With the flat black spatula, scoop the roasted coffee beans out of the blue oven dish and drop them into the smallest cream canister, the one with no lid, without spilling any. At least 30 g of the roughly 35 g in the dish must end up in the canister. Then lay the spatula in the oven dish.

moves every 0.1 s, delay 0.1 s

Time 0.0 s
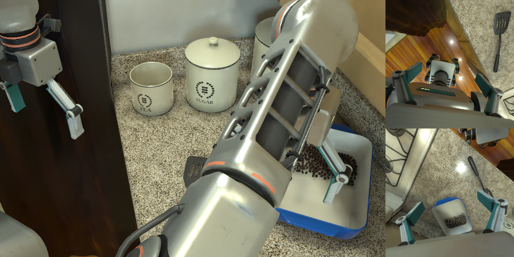C543 R536626358500600500414500550144e495587289 L429633401500600500587500450144e355594433

hold
R500501501 L500501501
R500502501e502498499 Le500499501
Re503495498 L500502501e499497501
Re504491496 Le498494500
R500501500e505489494 L500501500e497491500
Re507486493 Le496489500
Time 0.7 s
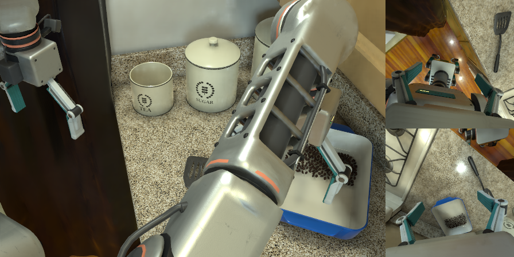C543 R536626358500600500414500550144e496585288 L429634401500600500587500450144e355594433

Re508485493 L501502501e496488499
Re507483492 Le496487499
R500501500500500500500e507482492 Le495486498
R500501500e507481492 L500501500e495485498
R500501500e507481492 Le495485498
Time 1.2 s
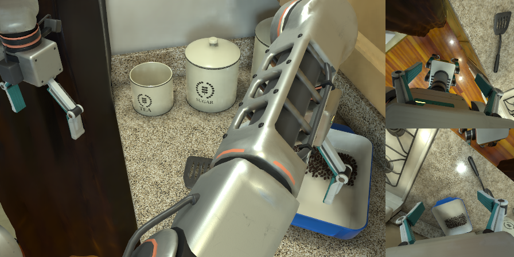C543 R536626358500600499414500550144e498579285 L429634401500600500587500450144e353588432

Re506482492 Le495485498
Re506483493 L500500500e496486498
R500500500e505485493 Le496487498
R500499500e504486494 Le497488499
Re503489495 L499499500e497490499
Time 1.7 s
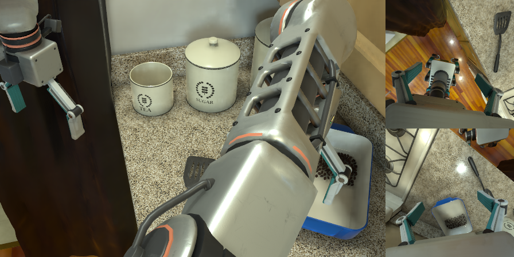C543 R536626358500600499414500550144e500571283 L429634401500600500587500450144e352582431

R500498499e502491495 Le498492499
Re501494496
hold
R500499500
L500499500
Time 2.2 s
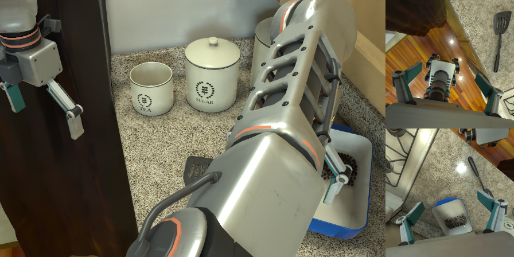C543 R536626358500600499414500550144e501567282 L429634401500600500587500450144e351579431

hold
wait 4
R499499500502498500500
R498499501504494499500e497499492
R496498502506488498500e495498486
R494497502509483497500e492497481
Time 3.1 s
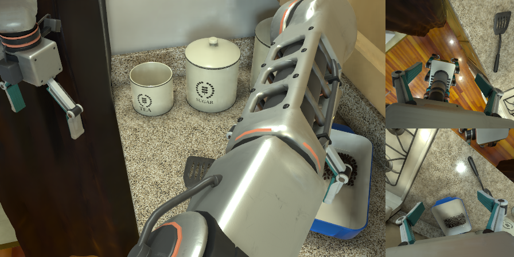C543 R535626358500600502412499547144e501567279 L429634401500600500587500450144e351579431

R492496504512478496500e491499475
R489495505515473495500e489501469
R485494508517469493500e488502464
R481492511520467491500e487504460
R476489513522465489500e486507457
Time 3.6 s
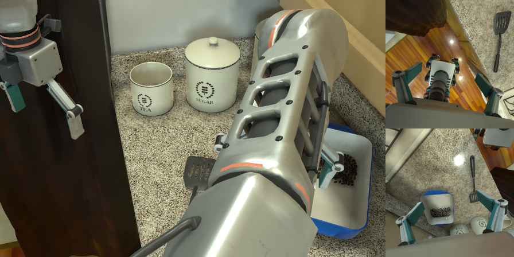C543 R532624360503598519401500517144e497567270 L429634401500600500587500450144e351579431

R472487514524465487500e485511456
R469485516526465485500e485514455
R465483516527467484500e485517455
R463480515528469483500e486520457
R462478514528472483500e488522460
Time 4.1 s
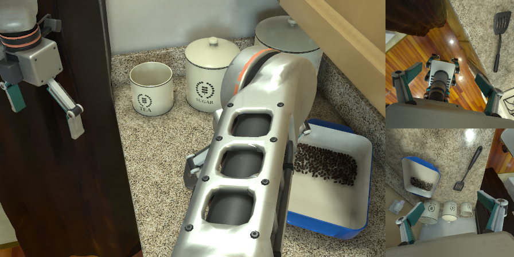C543 R518618367502582557409526466144e490572248 L429633401500600500587500450144e351579431

R464477512527476483500e490523463
R466477510525479483500e491523467
R468478507523483484500e493523472
R471480505520486486500e494521477
R477483504517490489500e496518481
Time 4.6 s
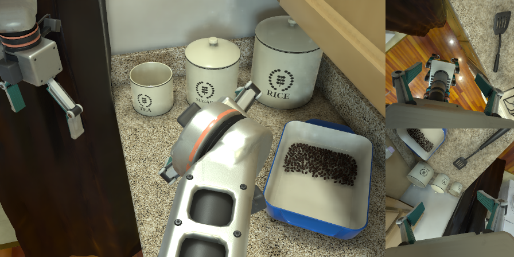C543 R505610371497558581432558456144e486580237 L429633401500600500587500450144e351579431

R482486502513493491500e497515486
R488490501509495494500e499511490
R493495500505497497500e500507494
Re500503497
hold
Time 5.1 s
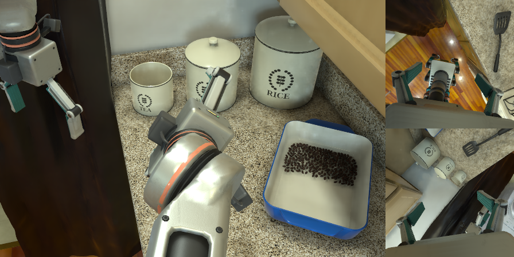C543 R497604372495543590445574461144e485585231 L429633401500600500587500450144e351579431

hold
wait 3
R499501501500499500500
R498504502499497499500e503498503
R497508504498495499500e505496506
R496511506497493499500e507493510
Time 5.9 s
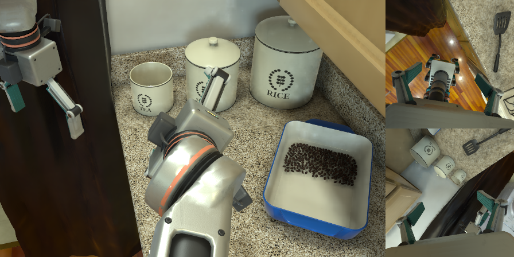C543 R497605372493543590446574461144e485586231 L429633401500600500587500450144e351579431

R494514508496491499500e511493513
R492517509495489499500e513493516
R490519510495487500500e515493519
R488519511496484500500e517493522
R486519512498482501500e519493524
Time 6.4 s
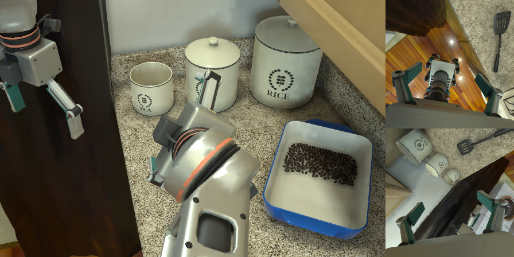C543 R494611376482548586453572449144e490583237 L429634401500600500587500450144e351579431

R485518513500481502500e521494526
R485517513502480502500e523496528
R486514514504480503500e524498529
R486511514507480504500e524501530
R488508515509481505500e524503530
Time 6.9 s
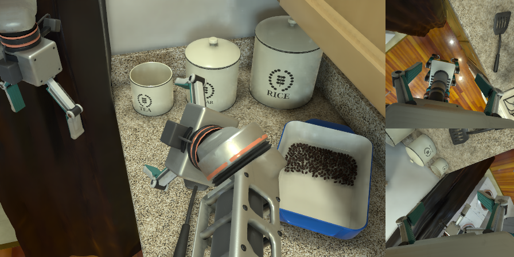C543 R488619382456547576469572438144e500580251 L429633401500600500587500450144e351578431

R491506515512483506500e524506530
R494503516514485506500e523507529
R498501516516487506500e522509527
R501499516517490506500e521511526
R505499516518493506500e520513523
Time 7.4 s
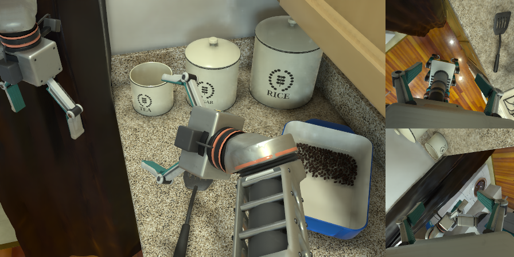C543 R484620388437532571476579443144e508581261 L429633401500600500587500450144e351579431

R508498516517496506500e518513521
R510498514516498505500e516513519
R512498513515500505500e514512516
R512499511514501504500e512511514
R512499510512501503500e510510511
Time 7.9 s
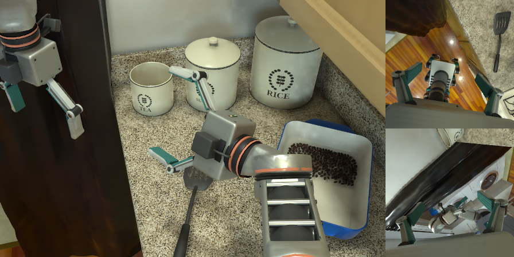C543 R487620394430510571473588462144e515586270 L429633401500600500587500450144e351578431

R510500507509502502500e507508508
R507500505506502502500e505506505
R504500503
hold
hold
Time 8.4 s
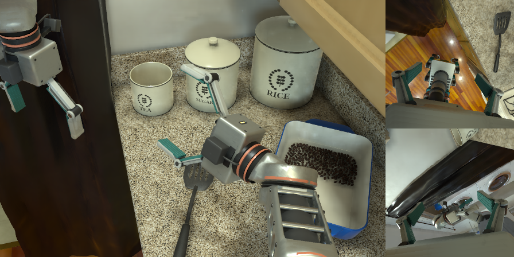C543 R491620397431498573470592474144e518589273 L429633401500600500587500450144e351578431

R500500500500500500500
R500500500
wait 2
R499501501
R496504503502500501500
R491508505503500502500e506509506
R485513508505501504500e509513508
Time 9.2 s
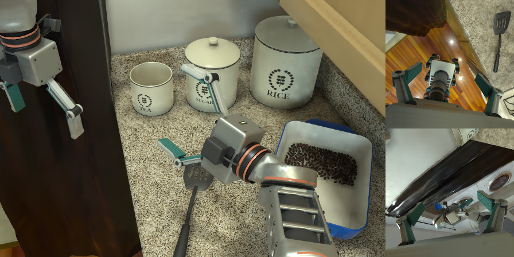C543 R491620397431497573469592475144e519590274 L429633401500600500587500450144e351578431

R481517510506501505500e512519511
R477520510507502507500e515525511
R476523509507504507500e516530510
R476524508506506508500
R478524506505507507500
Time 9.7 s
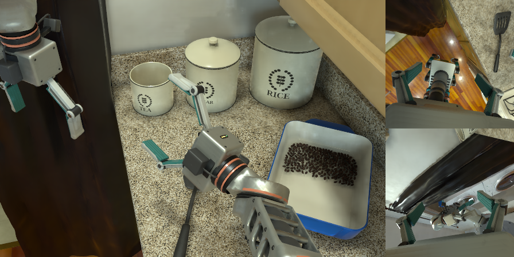C543 R482628402434484574461591485144e525601279 L429633401500600500587500450144e351578431

R480523504503507506500
R484521502502507505500
R487517501501506503500e506523502
R490513500500504502500e505519498
R494508500500502501500e503512499
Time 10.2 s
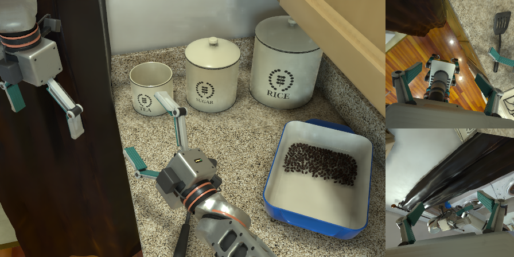C543 R475636403443476578453588492144e528610280 L429633401500600500587500450144e351579431

R498504500500501501500e502505498
R499502499e500501502
hold
hold
hold
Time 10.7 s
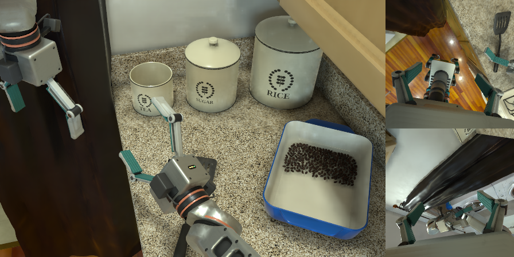C543 R473638403445475579452587494144e529613280 L429633401500600500587500450144e351579431

hold
hold
R501500500500500499500
R503501499500501498500
R506501498500502497500
R509502497500503497500
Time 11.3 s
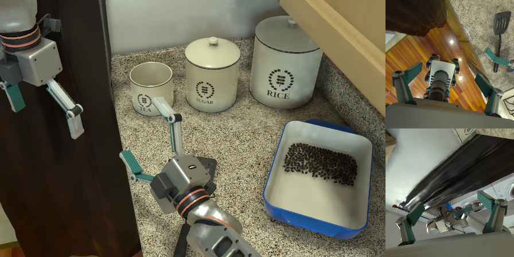C543 R474638403444476579452588494144e529613280 L429633401500600500587500450144e351579431

R512502496500504496500e497500489
R514502496500504495500
R516503495500505494500
R518503494500505494500
R520504493500506493500e496506479
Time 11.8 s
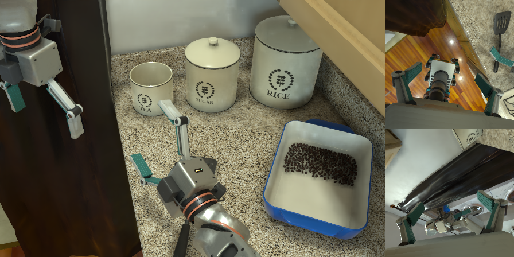C543 R479639401448480583459591496144e528614273 L429633401500600500587500450144e351579431

R521504493500507493500e495505479
R521505494500507493500e495507479
R521506493500507493500
R522506494500507493500
R521506494501508493500e495518478
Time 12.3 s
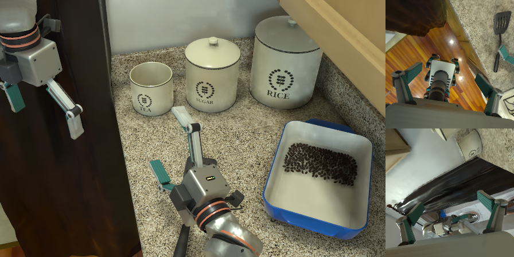C543 R487641399453484587467594500144e526616265 L429634401500600500587500450144e351579431

R519507495501508493500e496522480
R517509497500507493500e496525481
R515510499500506494500e497525486
R512510500500506494500e497527488 Le499500500
R509510503501505495500e498528492
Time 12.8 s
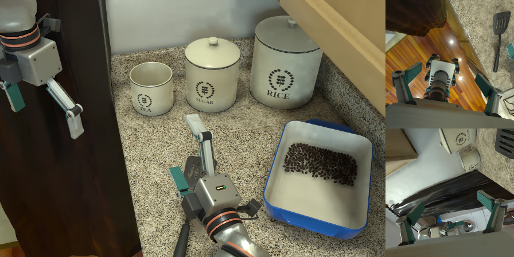C543 R495644397461488591477597503144e524625257 L429633401500600500587500450144e351579431

R506509505501505495500e500527496
R503509508500504495500e501527501
R500509510500503495500e501528503
R496508513500502495500e502527507 Le500502501
R493507514501501495500e503525510
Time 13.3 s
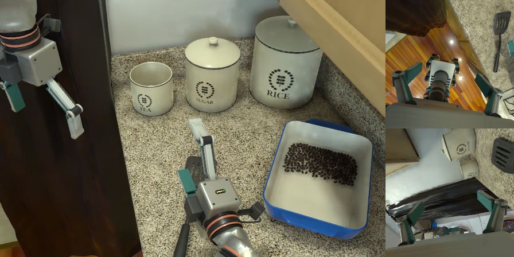C543 R498648399466490594485599505144e524637255 L429633401500600500587500450144e351578430

R490505516501500494500e504522514
R486507518500500494500e505522517
R486505518500500494500e505518518
R486504518500499494500e505515518
R485502516500499494500e505511517
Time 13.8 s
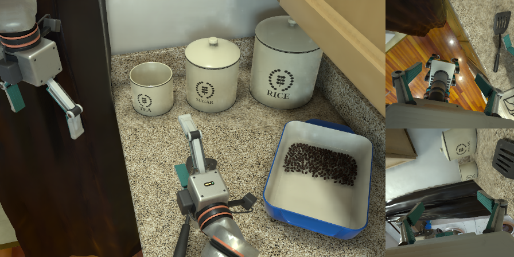C543 R494651405466492594493600506144e526647261 L429634401500600500587500450144e351579431

R485501515500499494500
R484501515500499494500
R485501514500498495500
R487500512500498495500
R488500510500499496500
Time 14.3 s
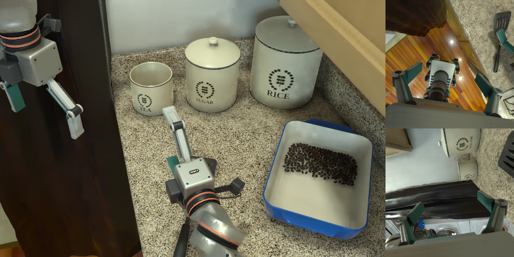C543 R487652412464494593502600507144e528651269 L429634401500600500587500450144e351579431

R490500509500499496500
R491500507500499497500
R494499505
R496500503500500498500
hold
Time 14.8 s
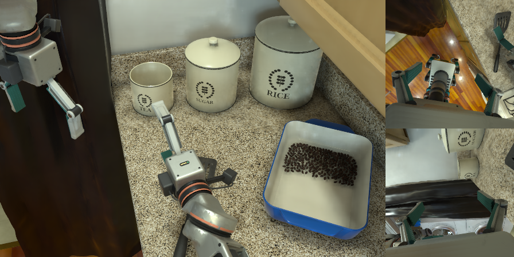C543 R483651416462496592507600507144e529652274 L429633401500600500587500450144e351579431

R499500501
hold
hold
hold
R498500504500500499460
R497501509499501496460
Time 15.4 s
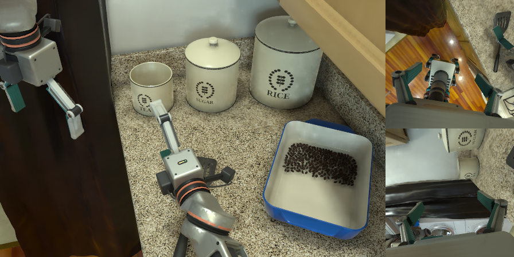C543 R482651416462496593508599507144e529652274 L429633401500600500587500450144e351579431

R493501520496503492460
R491500530493506488460e507492535
R490500541489508483460e509486549
R490501547486508479460e507481563
R493502554481508474460e504474576
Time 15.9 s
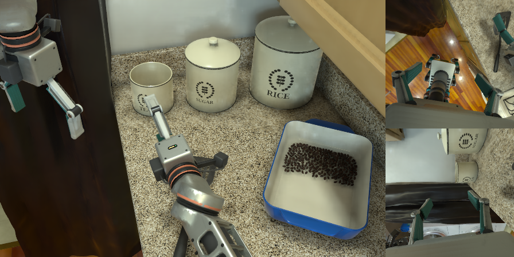C543 R480652425467506594520598500099e531650285 L429633401500600500587500450144e351578431

R494502558477507470478e497465588
R497502559474505467500
R500501556472503465500
R504500552472501464500
R508499549472500464500
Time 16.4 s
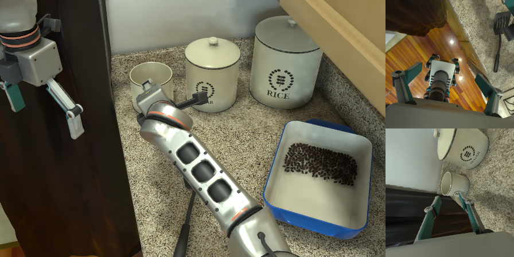C543 R478653449486545588557577469054e529635320 L429633401500600500587500450144e351578431

R510497547473499465500
R512496547474498465500
R512497544476498468500
R511499539480499472500
R509502531485500480500
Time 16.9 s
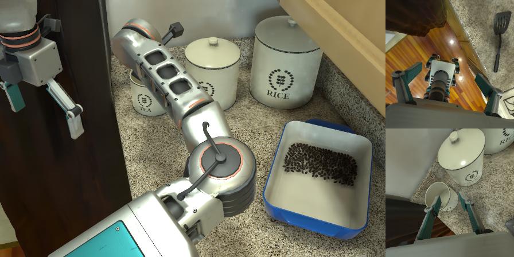C543 R483652472519576562585519451054e503612358 L429633401500600500587500450144e351579431

R505505523491501487500
R503506514
hold
hold
R500501501
